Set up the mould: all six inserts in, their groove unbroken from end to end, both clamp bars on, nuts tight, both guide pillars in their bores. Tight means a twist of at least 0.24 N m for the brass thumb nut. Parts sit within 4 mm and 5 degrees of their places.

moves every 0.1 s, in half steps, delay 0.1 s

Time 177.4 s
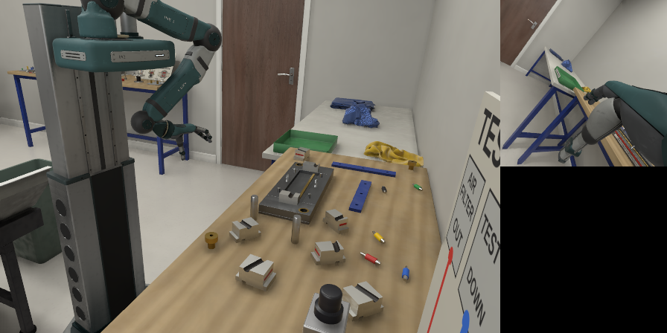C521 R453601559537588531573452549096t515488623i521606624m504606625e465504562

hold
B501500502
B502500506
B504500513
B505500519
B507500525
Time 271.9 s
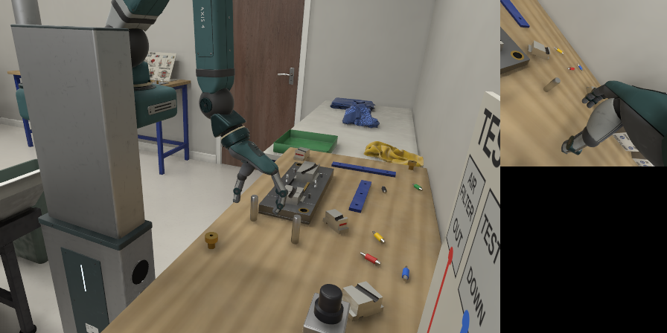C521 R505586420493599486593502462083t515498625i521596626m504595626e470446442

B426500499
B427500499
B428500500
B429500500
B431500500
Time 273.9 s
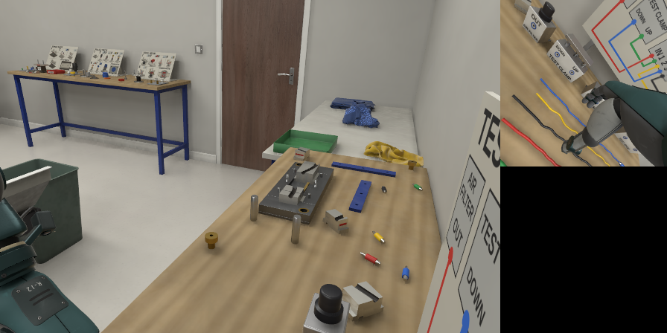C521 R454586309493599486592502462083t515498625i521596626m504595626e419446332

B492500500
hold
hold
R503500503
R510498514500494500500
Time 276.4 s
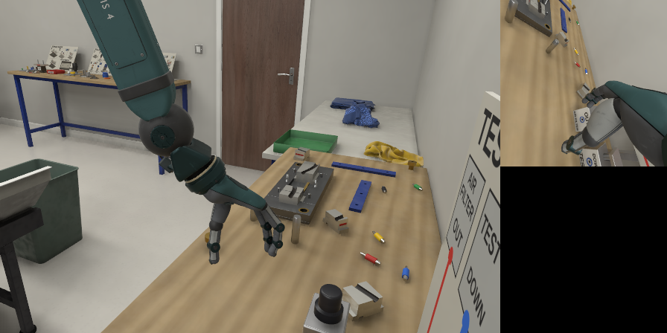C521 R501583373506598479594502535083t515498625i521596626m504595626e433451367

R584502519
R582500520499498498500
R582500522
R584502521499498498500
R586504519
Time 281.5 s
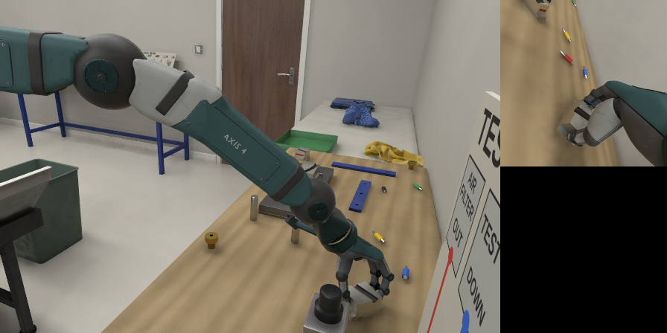C521 R556613381508598480593500537050t515514624i521579625m504579625e453512370

hold
hold
hold
R499498498
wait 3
R500484500
R500468500
R500450500
R498436501
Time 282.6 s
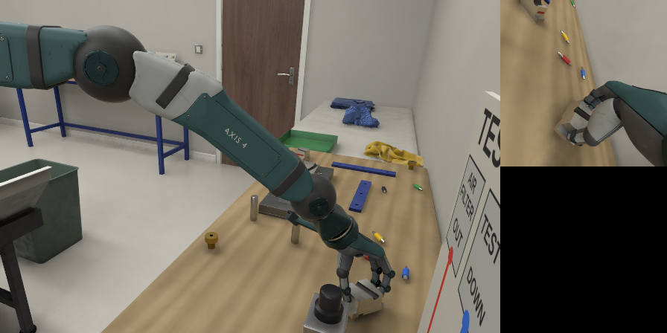C521 R556610381508598480593500537050t515514625i521579625m503579625e453508370

R498430501
R499432502
R501432502
R502434501
R502448499
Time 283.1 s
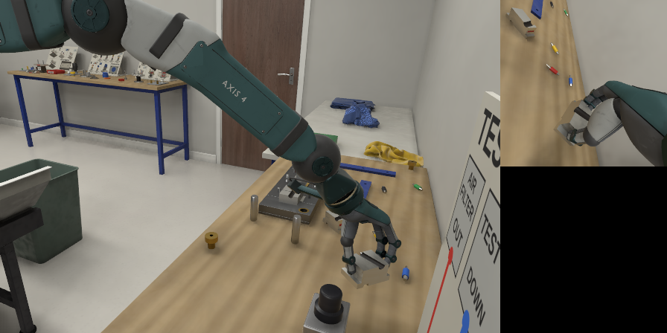C521 R556592381508598480593499537050t515514625i521579625m503579625e452493370

R500462500
R500480500
hold
hold
hold
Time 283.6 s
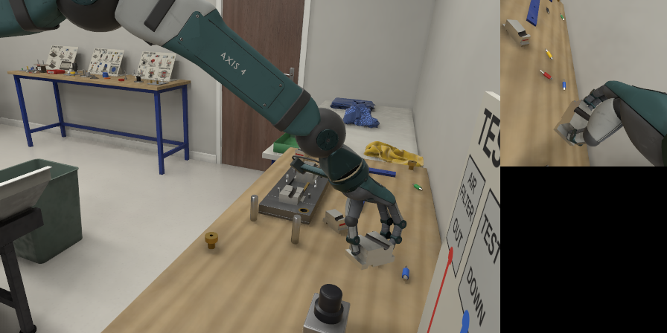C521 R556584381508598480593500537050t515514625i521579625m503579625e451487370

R500496500 B502500500
Rt502537489m501486496 B507500500
B513500500
B519500500
B524500499
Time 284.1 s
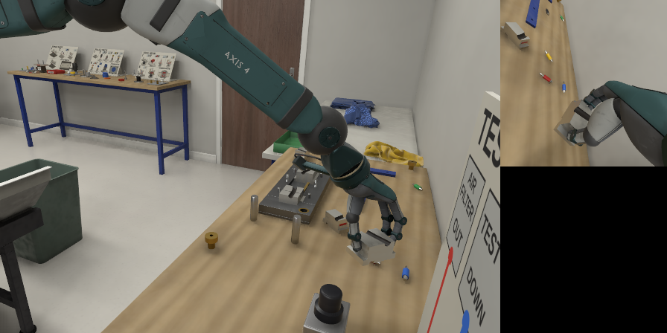C521 R558584385508598480593500537050t515514624i521579625m504579625e452487373

B529500499
B534500499
B538500500
B543500500
B548500499
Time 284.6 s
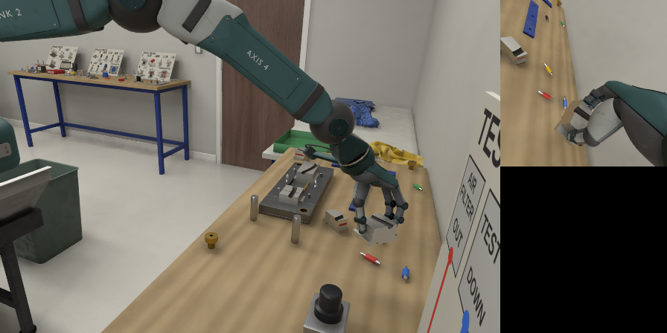C521 R566584401508598480593500536050t515514624i521579625m504579625e459487388

B552500499
B555500499
B558500499
B562500499
B565500499
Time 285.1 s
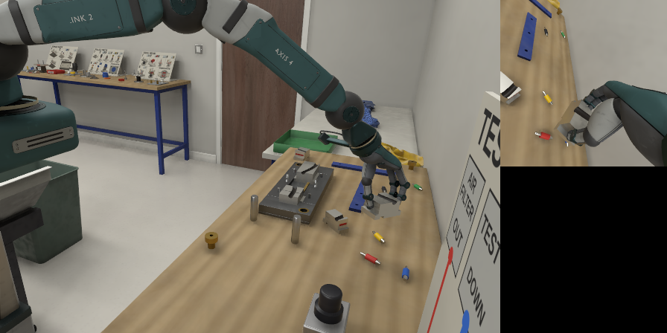C521 R579584427508598480593500536050t515514624i521579625m504579625e472487414

B567500499
B569500499
R498498501 B571500499
B572500499
B573500499
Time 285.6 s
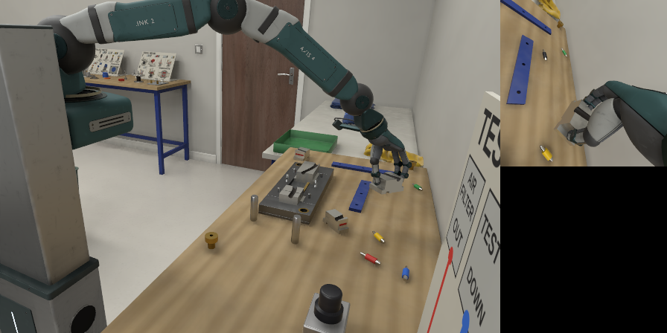C521 R595584461508598480593500536050t515514624i521579625m504579625e487487447

B573500499
B573500499
B574500499
B573500499
B572500499
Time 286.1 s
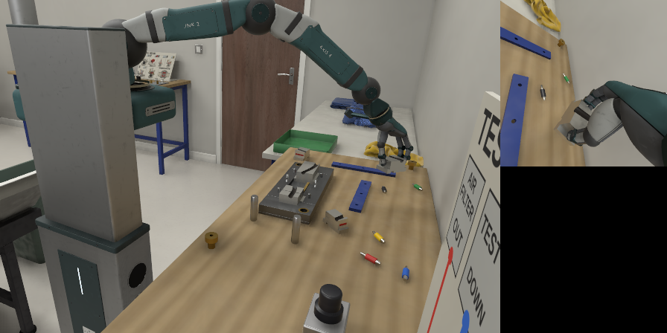C521 R612584497508598480593500535050t515514624i521579625m504579625e505487483

B570500499
B568500499
B566500499
B563500499
Rt501537489 B560500499
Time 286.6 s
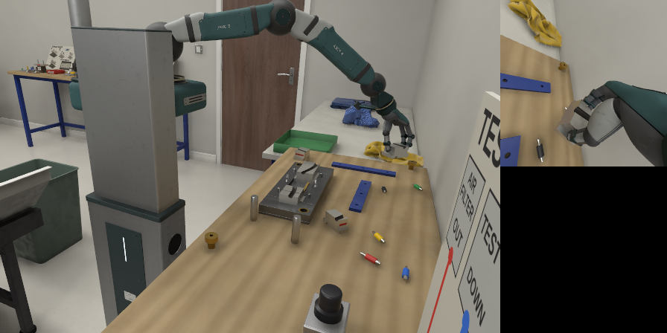C521 R629584530508598480594500535050t515514624i521579625m504579625e521487518

B557500499
B554500499
B550500499
B545500499
B540500499
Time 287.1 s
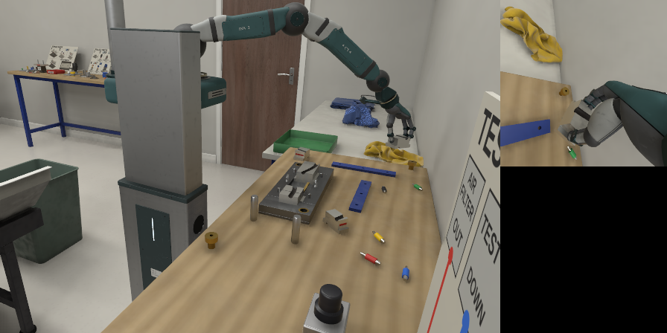C521 R642584557508598480594500535050t514514624i521579625m504579625e535487545

B536500500
B531500500
B526500500
B521500500
B516500500
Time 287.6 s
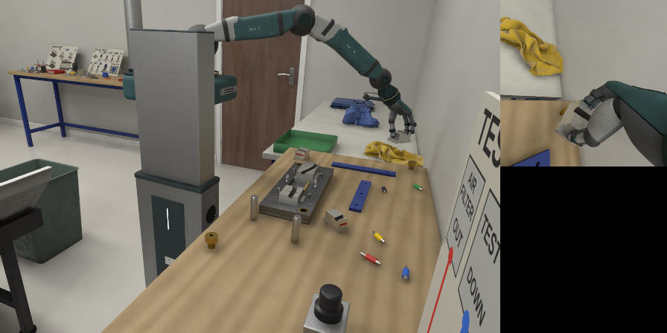C521 R649584572508598480594500535050t514514624i521579625m504579625e543487562

B510500500
B505500500
hold
hold
hold
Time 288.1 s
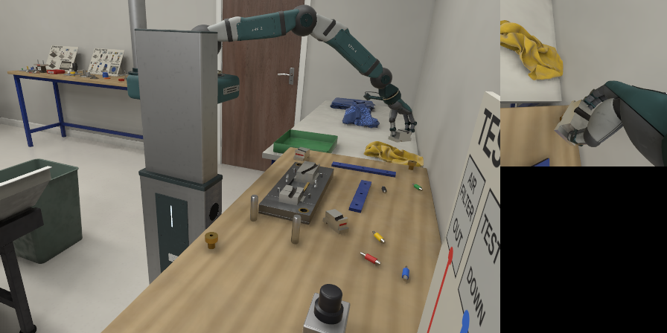C521 R651584575508598480594500535050t514514624i521579625m504579625e545487566

hold
R493496496503506503500t503537489
R482496488508512506500
R475494482513520509500
R469494477516526512500
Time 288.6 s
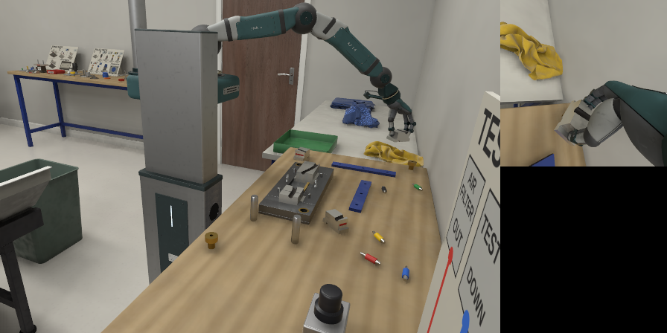C521 R648584574503599484596502529050t514514624i521579625m504579625e545485566

R467494476516528514500
R466496474516530514500
R466496472516530512500
R464496472514530513500
R466496472514530513500
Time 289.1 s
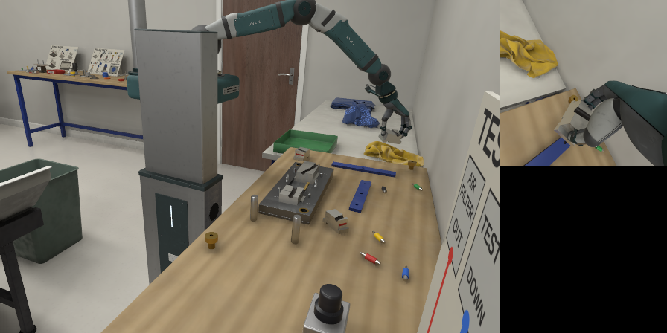C521 R638583568489599500599511502050t514514624i521579625m504579625e543479562

R466496472512530513500t504537489
R465498470512530513500
R467498469512530513500
R468496471511530511500
R470498473511532511500
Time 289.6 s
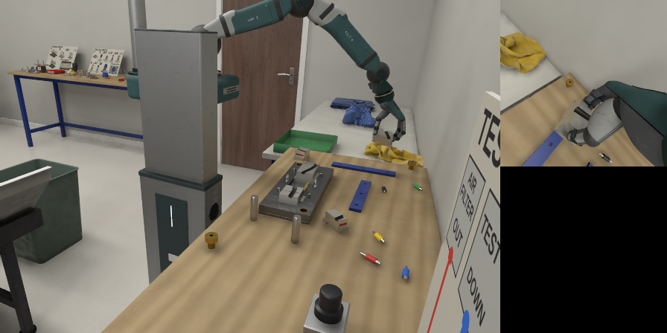C521 R629583561480596517594524476050t515515624i521579625m504579625e541473558

R469498471511532511500
R469498469509532512500
R467498469509532512500
R468496471509532512500
R468496473509532512500
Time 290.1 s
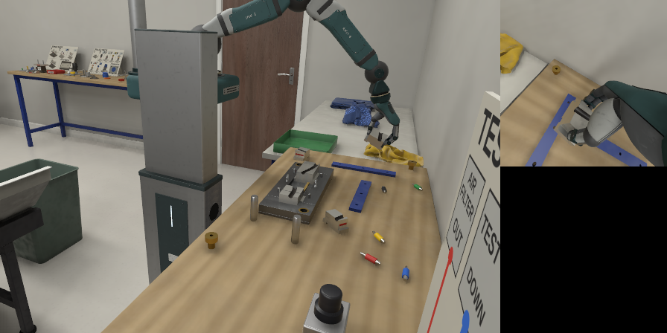C521 R620582554477592533579537452050t515515624i521579625m504579625e538469554

R468498471507532513500
R466498472507532513500
R468498473507532511500
R468500471507532511500
R468500471507532511500
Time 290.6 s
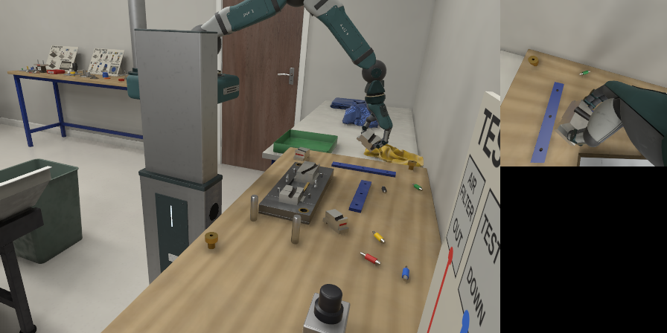C521 R611582547481586547557549434050t515515624i521579625m504579625e536466550

R468500471505532511500
R468498473505532511500
R466500474506534513500
R466500474505534511500
R468500473503532512500
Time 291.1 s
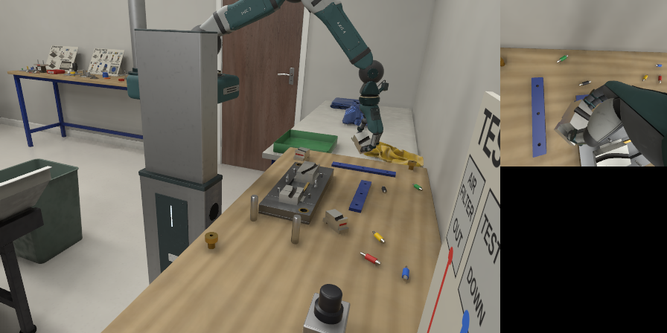C521 R603582540488582556528557423050t515515624i521579625m504580625e534463545

R469498475503532512500
R469498477503532512500
R469498477503532512500
R469500477503532512500
R469500475501534512500
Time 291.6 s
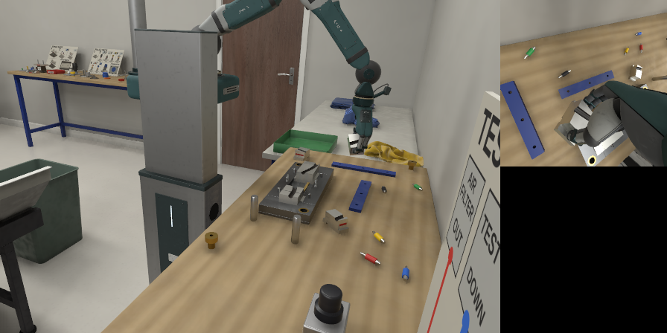C521 R595582534498579561497561421050t515515624i521579625m504580625e532461541

R469500477501534512500
R472500479501532512500
R469502477501530512500
R467502478501532512500
R467502478499532513500
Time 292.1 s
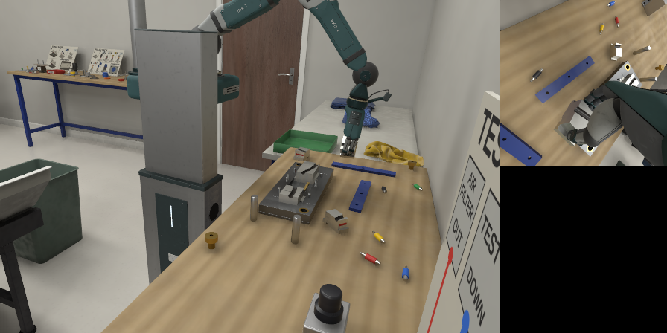C521 R586583527509579561466559427050t515515624i521579626m504579625e530460538

R469502477499532513500
R472502479499532513500
R470504479499530513500
R470504481499530513500
R470504481497532513500
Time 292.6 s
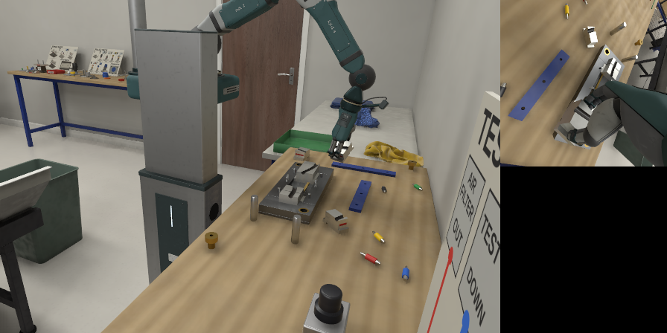C521 R578584521517581556439553441050t515515624i521579626m504579625e528460533

R472504479497532513500
R470504479497530513500
R470506481497528513500
R468506482497528513500
R470506481497530513500
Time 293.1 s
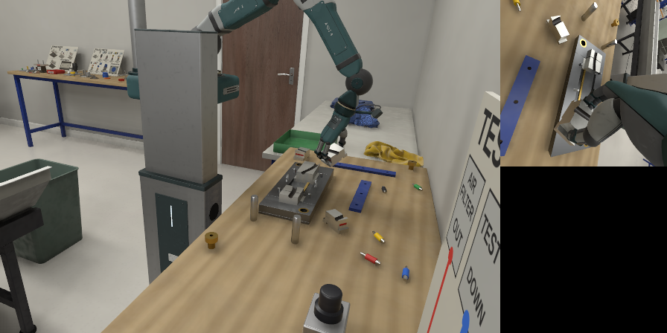C521 R570586515522585548418543461050t515515624i521579626m504579625e527461529

R473506482495530514500
R473506482495528514500
R473506482497526513500
R473506482497526513500
R470506481495528514500
